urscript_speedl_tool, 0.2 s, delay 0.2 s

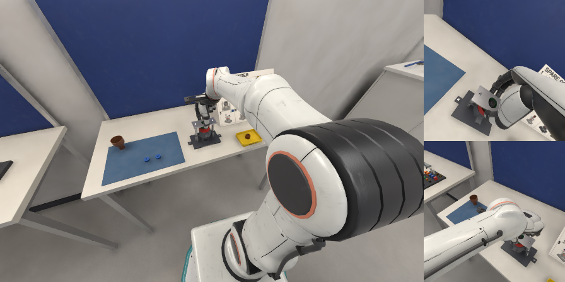R -42 457 589, 0 100 0, -35 0 94, 48, tips 22 31 177, 34 101 178, 9 101 178, -15 61 79, -31 60 72. Camera 592, 0 72 70, 100 0 0

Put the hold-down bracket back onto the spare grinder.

speedl(in_tool([0.003, 0.003, 0.008, 0.00, 0.00, 0.00]), a=5)
rq_move(193)
set_thumb([0.000, 0.000, 0.000])
set_index([0.000, 0.000, 0.000])
set_middle([0.000, 0.000, 0.000])
set_ring([0.000, 0.000, 0.000])
set_little([0.000, 0.000, 0.000])
